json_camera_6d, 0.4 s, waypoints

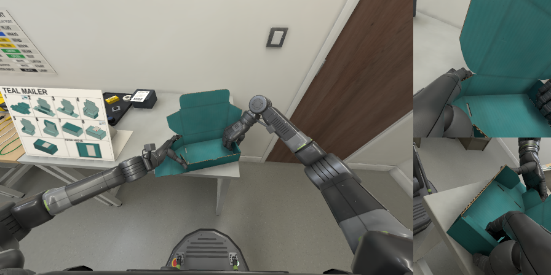R 124 46 644, 5 65 76, -93 31 -20, 3, tips 15 38 123, 21 58 123, 5 56 123, -12 57 122, -27 59 109. L -87 59 607, 85 21 47, 18 73 -66, 96, tips 14 34 108, 21 -126 110, 4 -126 111, -13 -123 111, -29 -118 91. Base. Camera 1383, 0 -67 -75
{"right": {"position": [0.124, 0.046, 0.644], "rotation": [0.365, 0.696, -0.618, -0.929, 0.309, -0.201], "gripper": 0.003, "thumb": [0.015, 0.038, 0.123], "index": [0.021, 0.058, 0.123], "middle": [0.005, 0.056, 0.123], "ring": [-0.012, 0.057, 0.122], "little": [-0.027, 0.059, 0.109]}, "left": {"position": [-0.087, 0.059, 0.607], "rotation": [0.488, -0.650, -0.583, 0.183, 0.729, -0.660], "gripper": 0.096, "thumb": [0.014, 0.034, 0.108], "index": [0.021, -0.126, 0.110], "middle": [0.004, -0.126, 0.111], "ring": [-0.013, -0.123, 0.111], "little": [-0.029, -0.118, 0.091]}, "base": [0.000, 0.000, 0.000]}

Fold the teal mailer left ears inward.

{"right": {"position": [0.122, 0.049, 0.646], "rotation": [0.370, 0.691, -0.621, -0.928, 0.312, -0.205], "gripper": 0.000, "thumb": [0.017, 0.067, 0.108], "index": [0.020, 0.047, 0.119], "middle": [0.005, 0.050, 0.120], "ring": [-0.012, 0.056, 0.122], "little": [-0.027, 0.059, 0.109]}, "left": {"position": [-0.100, 0.062, 0.603], "rotation": [0.489, -0.661, -0.569, 0.229, 0.727, -0.647], "gripper": 0.096, "thumb": [0.015, 0.029, 0.111], "index": [0.021, -0.125, 0.111], "middle": [0.004, -0.126, 0.111], "ring": [-0.013, -0.123, 0.111], "little": [-0.028, -0.118, 0.091]}, "base": [0.000, 0.000, 0.000]}
